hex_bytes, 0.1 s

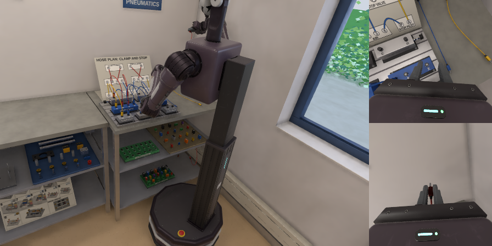R 88 299 1931, -62 38 69, 78 42 46, 13. L -44 643 1498, -6 82 57, 99 0 10, 40. Base. Camera 1612, 7 51 86, 99 -14 0

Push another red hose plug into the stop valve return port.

800800800800800800FFF800800800800800800A2C800800800
